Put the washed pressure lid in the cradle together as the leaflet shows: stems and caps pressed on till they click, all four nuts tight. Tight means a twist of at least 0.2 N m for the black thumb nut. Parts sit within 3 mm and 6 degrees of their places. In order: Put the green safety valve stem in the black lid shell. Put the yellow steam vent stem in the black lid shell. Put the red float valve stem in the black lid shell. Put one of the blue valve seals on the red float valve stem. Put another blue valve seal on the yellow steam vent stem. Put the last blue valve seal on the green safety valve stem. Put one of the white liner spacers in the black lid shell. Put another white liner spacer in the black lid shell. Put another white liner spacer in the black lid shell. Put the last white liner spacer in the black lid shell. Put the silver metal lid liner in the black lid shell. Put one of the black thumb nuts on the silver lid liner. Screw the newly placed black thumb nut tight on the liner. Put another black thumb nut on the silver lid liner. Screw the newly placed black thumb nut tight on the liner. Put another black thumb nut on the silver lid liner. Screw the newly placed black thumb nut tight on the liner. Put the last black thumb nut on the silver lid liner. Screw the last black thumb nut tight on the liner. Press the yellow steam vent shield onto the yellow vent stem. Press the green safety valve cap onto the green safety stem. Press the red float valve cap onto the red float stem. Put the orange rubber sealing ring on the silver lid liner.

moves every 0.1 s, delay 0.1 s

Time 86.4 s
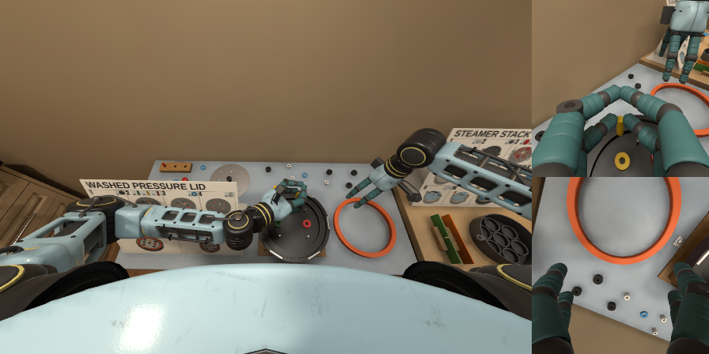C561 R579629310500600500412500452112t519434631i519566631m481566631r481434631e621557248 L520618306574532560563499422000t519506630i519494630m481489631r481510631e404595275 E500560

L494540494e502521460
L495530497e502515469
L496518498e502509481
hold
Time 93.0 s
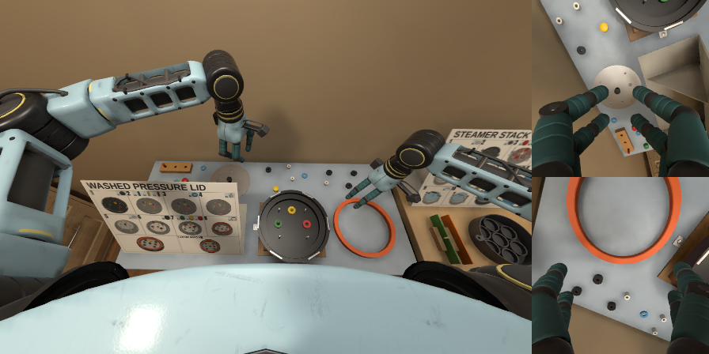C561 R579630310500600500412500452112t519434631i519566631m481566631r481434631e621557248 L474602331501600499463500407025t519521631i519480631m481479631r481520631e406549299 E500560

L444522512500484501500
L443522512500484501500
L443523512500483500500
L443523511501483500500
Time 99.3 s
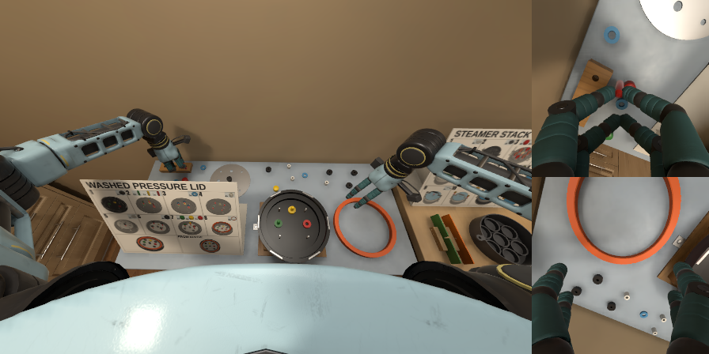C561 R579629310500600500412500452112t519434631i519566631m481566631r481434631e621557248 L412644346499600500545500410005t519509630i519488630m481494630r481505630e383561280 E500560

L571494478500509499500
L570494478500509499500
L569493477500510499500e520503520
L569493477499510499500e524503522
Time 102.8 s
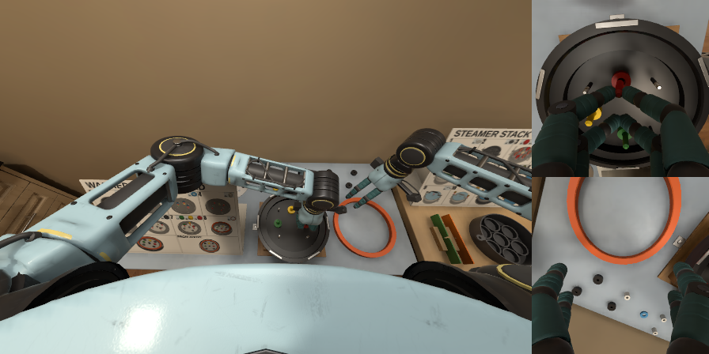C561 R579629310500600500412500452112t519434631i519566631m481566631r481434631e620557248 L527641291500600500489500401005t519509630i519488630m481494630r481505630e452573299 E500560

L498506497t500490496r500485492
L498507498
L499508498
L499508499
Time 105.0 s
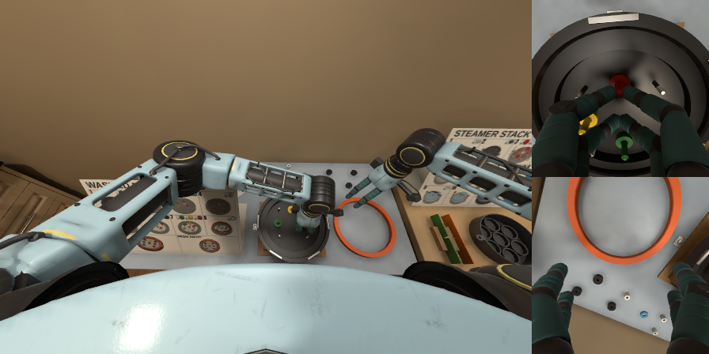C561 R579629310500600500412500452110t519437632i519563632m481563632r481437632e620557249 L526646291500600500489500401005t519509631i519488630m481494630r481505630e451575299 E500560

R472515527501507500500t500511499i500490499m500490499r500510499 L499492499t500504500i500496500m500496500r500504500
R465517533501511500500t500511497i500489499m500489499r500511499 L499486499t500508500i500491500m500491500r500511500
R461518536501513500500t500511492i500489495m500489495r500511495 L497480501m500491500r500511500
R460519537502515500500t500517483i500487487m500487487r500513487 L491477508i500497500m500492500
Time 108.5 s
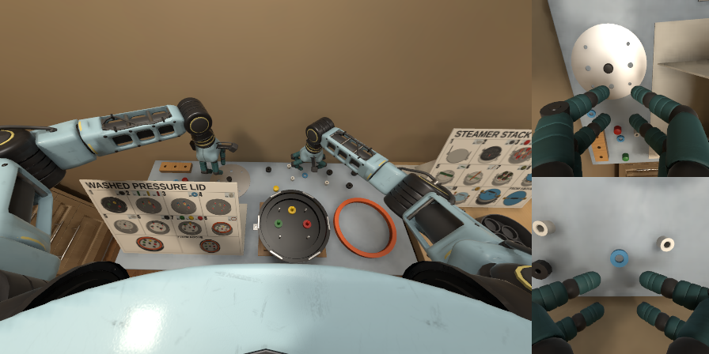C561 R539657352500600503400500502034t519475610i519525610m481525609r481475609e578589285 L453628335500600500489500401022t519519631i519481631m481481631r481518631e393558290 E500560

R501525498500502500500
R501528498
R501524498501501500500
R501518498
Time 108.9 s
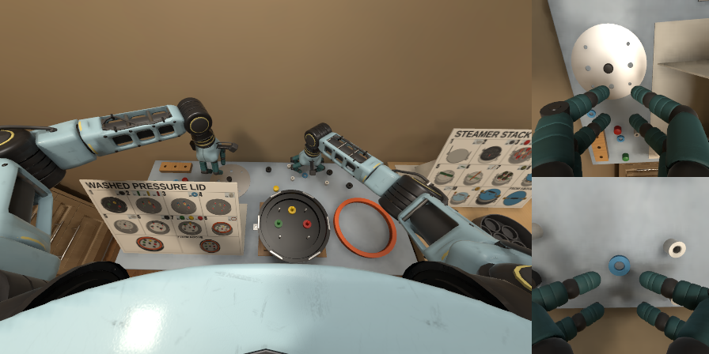C561 R539664352500600502400500504034t519475610i519525610m481525610r481475609e575591285 L453628335500600500489500401022t519519631i519481631m481481631r481518631e393558290 E500560

R501509499
hold
hold
hold
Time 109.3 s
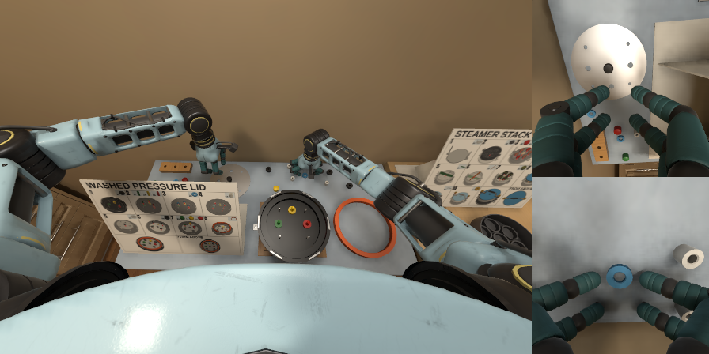C561 R539669352500600503400500504034t519475610i519525610m481525610r481475609e573592285 L453628335500600500489500401022t519519631i519481631m481481631r481518631e393558290 E500560

hold
R501500499
Rt500504500i500495500m500495500r500505500
hold
R500500499t500504500m500495500r500505500
Rt500506500i500495500m500495500r500505500
Ri500495500m500495500r500505500
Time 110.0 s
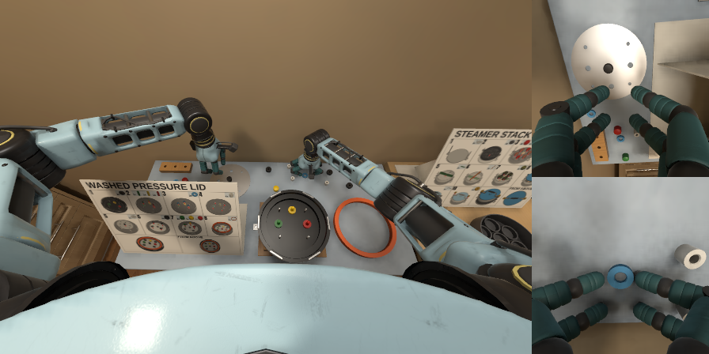C561 R539669352500600503400500504026t519479610i519521609m481520609r481480609e573592285 L453628335500600500489500401022t519519631i519481631m481481631r481518631e393558290 E500560

R500500498t500505500i500495500m500495500r500505500
Rt500500499i500500499m500495500r500505500
R500501499i500501499m500495499r500505499
R500501499m500495499r500505499
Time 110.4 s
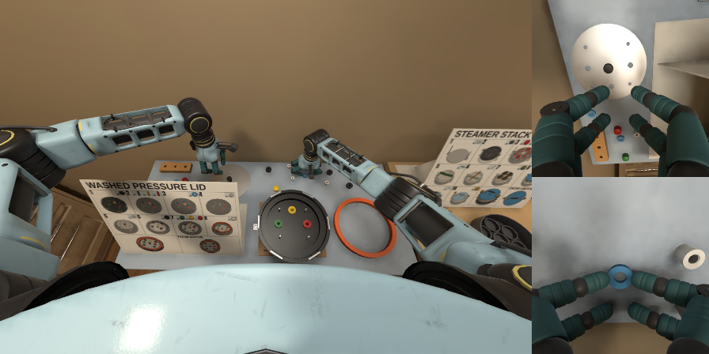C561 R539669352500600503400500504019t519483610i519518610m481515609r481485609e573592285 L453628335500600500489500401022t519519631i519481631m481481631r481518631e393558290 E500560

Rm500495500r500505500
Rm500495500r500505500
Rm500495500r500505500
Rm500495500r500505500
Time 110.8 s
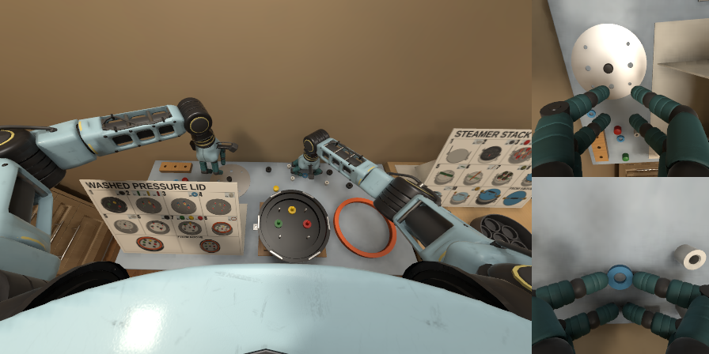C561 R539669352500600503400500504021t519482609i519519609m481509609r481491609e573592285 L453628335500600500489500401022t519519631i519481631m481481631r481518631e393558290 E500560

Rt500501499i500498499m500499498r500501498
Rt500503499i500496498m500498497r500502497
hold
Ri500496499m500497498r500503498
hold
Rt500502499
R500498499500499500500
R500496498500498500500
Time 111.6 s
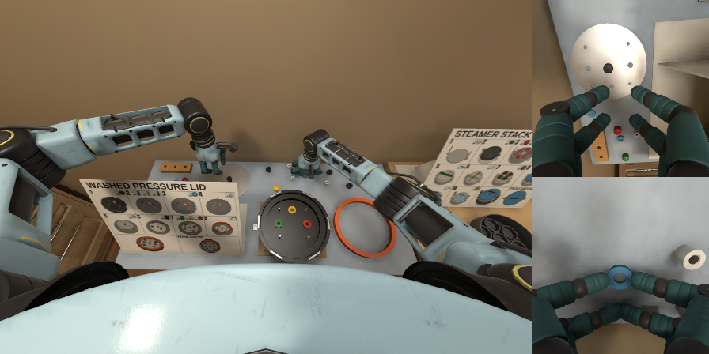C561 R539669352500600503400500504018t519483608i519517608m481506608r481494608e573592285 L453628335500600500489500401022t519519631i519481631m481481631r481518631e393558290 E500560

R500493498
R500491499t500502500i500498499
R500488499
R500487499
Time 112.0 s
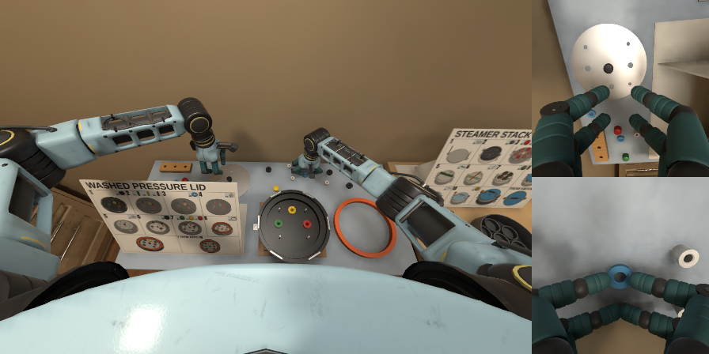C561 R539667351500600503400500502015t519484608i519515608m481506608r481494608e574591285 L453628335500600500489500401022t519519631i519481631m481481631r481518631e393558290 E500560

R500485498i500497499m500497499r500503499
R500483497500499500500t500502499
R499480495500498500500m500496498r500504498
R498479493500496500500
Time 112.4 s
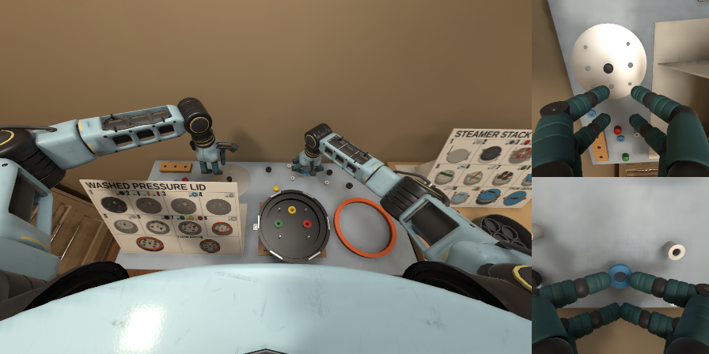C561 R539662351500600503400500501015t519484608i519516608m481506608r481494608e576590284 L453628335500600500489500401022t519519631i519481631m481481631r481518631e393558290 E500560

R498479487500492500500
R496481480500488500500
R496483475500486500500
R495484473499485500500
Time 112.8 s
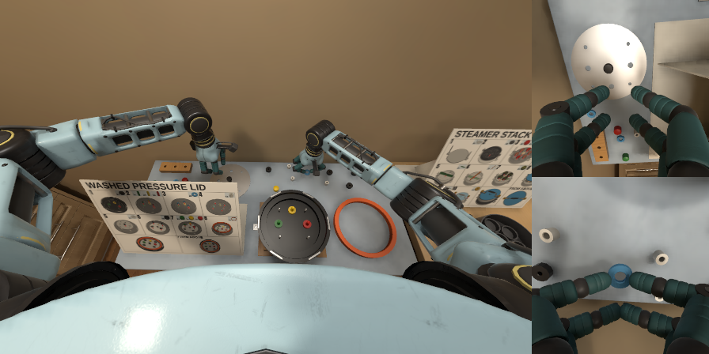C561 R538655348500600504400500493015t519484608i519516608m481506608r481494608e581590283 L453628335500600500489500401022t519519631i519481631m481481631r481518631e393558290 E500560

R494487472499484500500
R494490471499482500500
R494492470499481500500
R495492470499481500500
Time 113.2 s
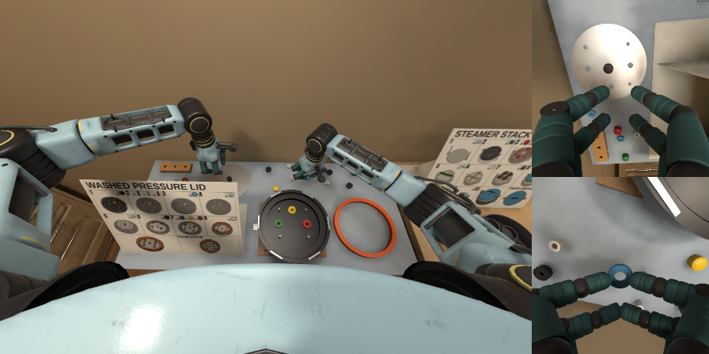C561 R535650337500600504404501472015t519484608i519516608m481506608r481494608e587589279 L453628335500600500489500401022t519519631i519481631m481481631r481518631e393558290 E500560

R494493469499481500500
R494494469499481500500
R494495469499482500500
R494496469499482500500
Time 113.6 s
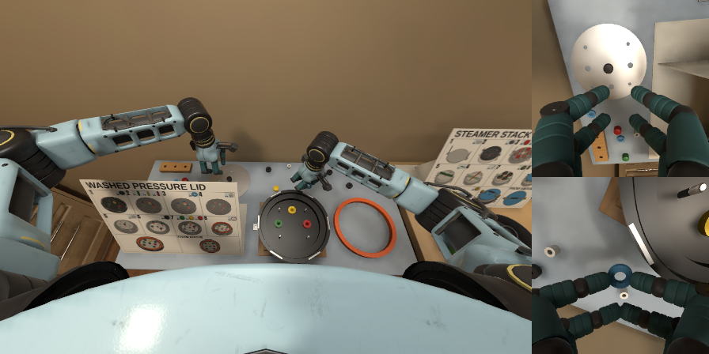C561 R533648327499600504413501451015t519484608i519516608m481506608r481494608e592588276 L453628335500600500489500401022t519519631i519481631m481481631r481518631e393558290 E500560

R494496469499482500500
R495496469500481500500
R495496469500482501500
R495496469499482500500
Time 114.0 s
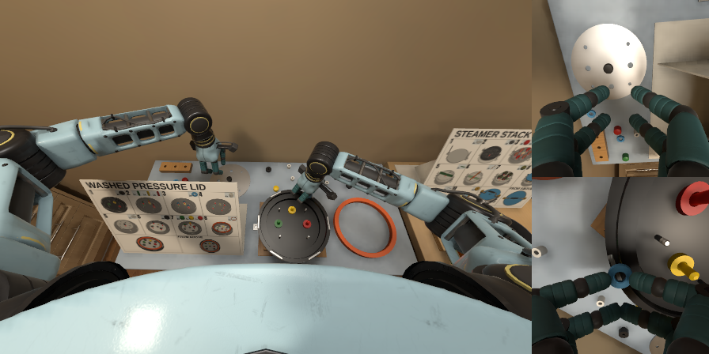C561 R531646316498600503426501433015t519484608i519516608m481506608r481494608e596588273 L453628335500600500489500401022t519519631i519481631m481481631r481518631e393558290 E500560

R495495469499483500500
R495495469499483500500
R495496469499485500500
R496497469500486500500
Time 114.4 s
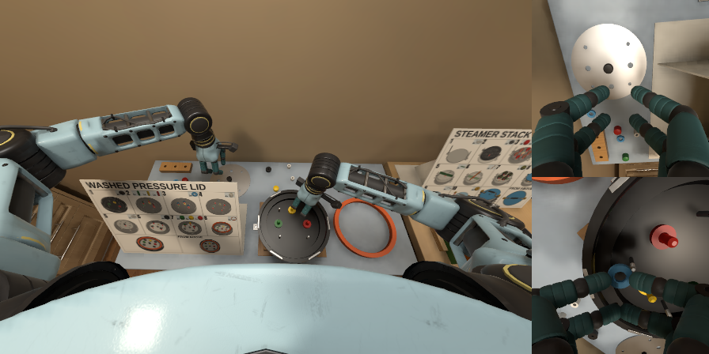C561 R529645306498600502442501419015t519484608i519516608m481506608r481494608e599587270 L453628335500600500489500401022t519519631i519481631m481481631r481518631e393558290 E500560

R496498471500488500500
R496498474499490500500
R497500478499493500500
R498501482
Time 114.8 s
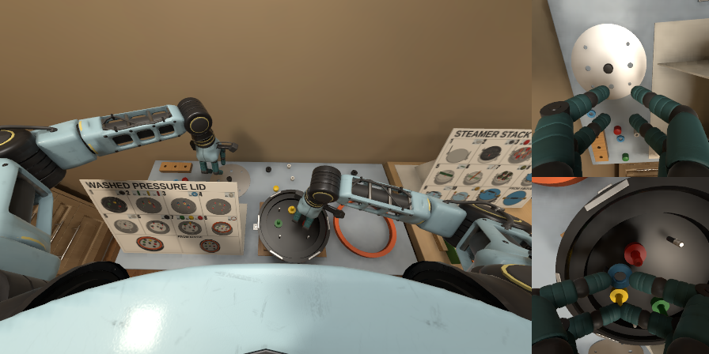C561 R528644296497600502454501411015t519484608i519516608m481506608r481494608e600586268 L453628335500600500489500401022t519519631i519481631m481481631r481518631e393558290 E500560

R499501486
R499501489
hold
hold
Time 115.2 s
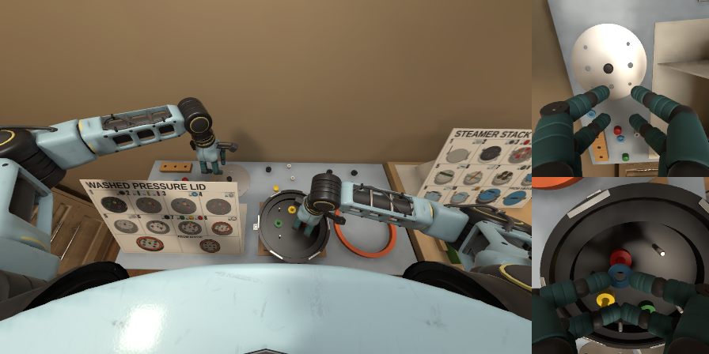C561 R527645292497600502456500410015t519484608i519516608m481506608r481494608e601587266 L453628335500600500489500401022t519519631i519481631m481481631r481518631e393558290 E500560

L500499499
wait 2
R500501499
R501504500
R500508500
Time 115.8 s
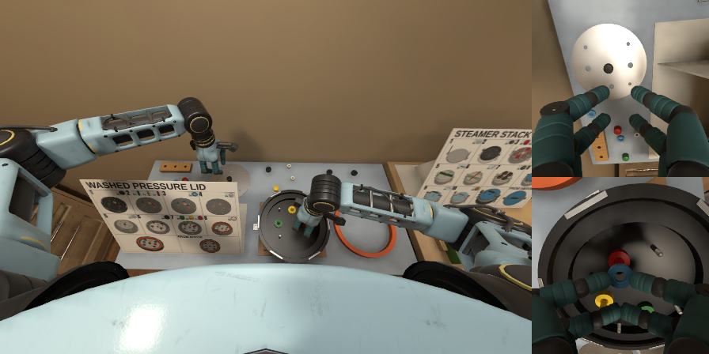C561 R527645292497600501456500410015t519484608i519516608m481506608r481494608e601587266 L453628335500600500489500401022t519519631i519481631m481481631r481518631e393558290 E500560

R500512499
R500514499
R500515500
R500513500
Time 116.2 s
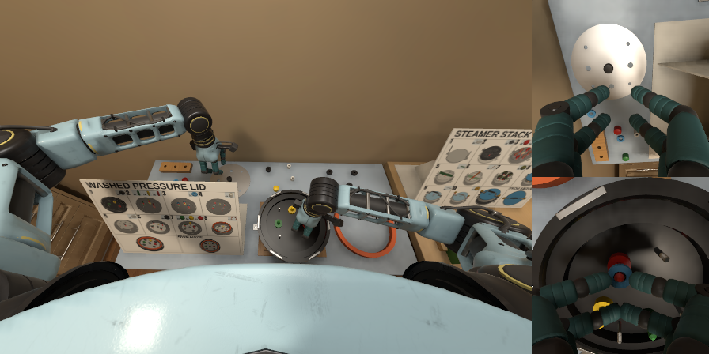C561 R527649292497600501455500410015t519484608i519516608m481506608r481494608e601588266 L453628335500600500489500401022t519519631i519481631m481481631r481518631e393558290 E500560

R499511500
hold
R500503499
hold
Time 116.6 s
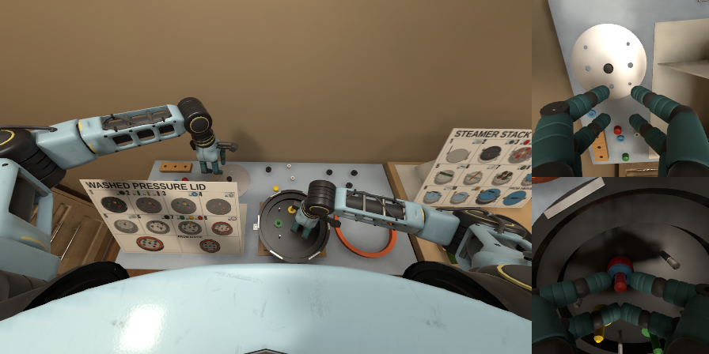C561 R527653292497600501456500410015t519484608i519516608m481506608r481494608e600589265 L453628335500600500489500401022t519519631i519481631m481481631r481518631e393558290 E500560

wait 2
Lr500501500
Lt500507502i500494502m500494502r500507502
Lt500522504i500478504m500478504r500522504
Lt500534503i500463503m500463502r500537503
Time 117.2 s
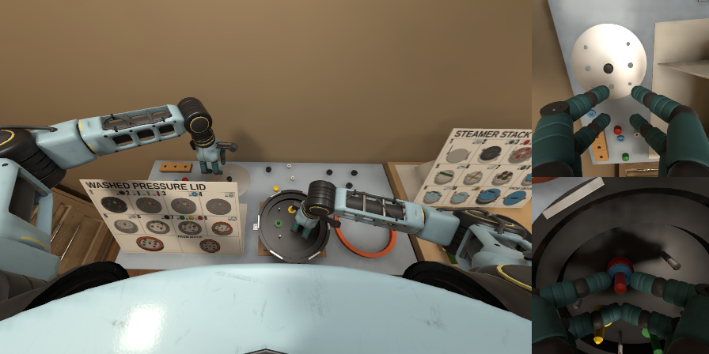C561 R527653292497600501456500410015t519484608i519516608m481506608r481494608e600589265 L453628335500600500489500401025t519521632i519480631m481480632r481520631e393558290 E500560

Lt500538498i500461499m500461498r500539499
Lt500526496i500472496m500472496r500528496
hold
hold
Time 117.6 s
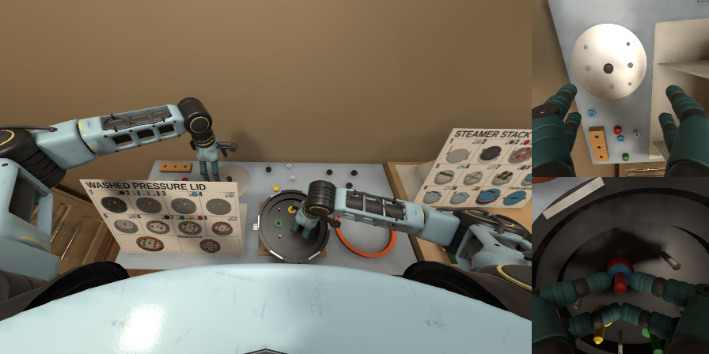C561 R527653292497600501456500410015t519484608i519516608m481506608r481494608e600589265 L453628335500600500489500401106t519562633i519440634m481440633r481560633e393558290 E500560

hold
R500499499m500497499r500503499 L496504503500501500500t500494500i500505500m500505500r500495500
R500498499t500501500i500499500m500499500r500501500 L491510507500504500500t500488500i500512500m500512500r500488500
R500495499t500499500i500501500m500501500r500499500 L483518512500512500500r500488500
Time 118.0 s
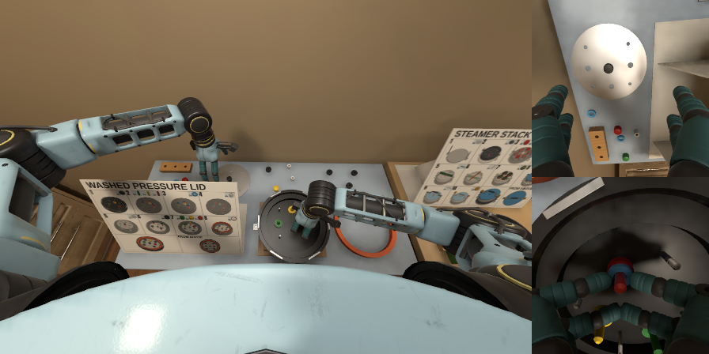C561 R527653292497600501456500410015t519484608i519516608m481506609r481494609e600589265 L452628336500600500489500401112t519564632i519435632m481435632r481564631e393558290 E500560

R500492500t500496500i500503500m500503499r500497499 L477524515500522500500t500490499i500510499m500510499r500489499
R500486500t500494500i500506500m500505499r500495499 L472529517500532500500t500490499i500510499m500510499r500489499e501507499
R501481501t500494500i500507500m500515500r500485500 L468531519501538500500t500489496i500511498m500510498r500489495e501506499
R507475502500502500500i500504500 L466533520501542500500t500487488i500511491m500511491r500487488e503508500
